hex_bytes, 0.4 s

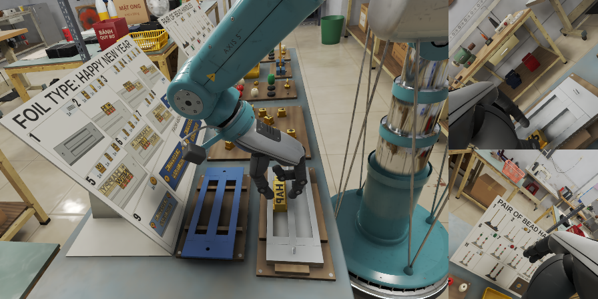R 78 60 954, 0 100 0, -92 0 38, 96, tips 15 -12 123, 21 106 124, 4 106 125. L 53 334 345, 3 100 2, -99 3 10, 11, tips 15 -28 124, 15 -66 126, 7 -44 74. Base. Camera 379, -7 56 82, 99 13 0

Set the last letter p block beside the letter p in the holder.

80080080080080080000080080080080080080080080080072B868770803814717DE88008008007FC7F1800800800800800800800
